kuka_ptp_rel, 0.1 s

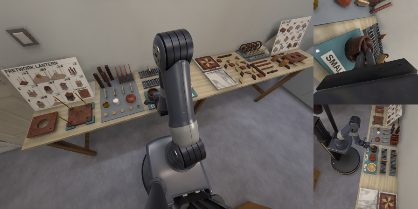R joints -10 43 131 3 -56 -91, 484 63 875, 88 10 -47, 46 6 88, 8. Torso joints 474. Base. Head -12 57. Camera 9 140 1486, 53 -11 -84, -20 -98 0

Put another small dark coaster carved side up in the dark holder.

PTP_REL {A1 -0.01, A2 0.39, A3 -0.17, A4 0.00, A5 -0.21, A6 0.01}
GRIP(0.0)
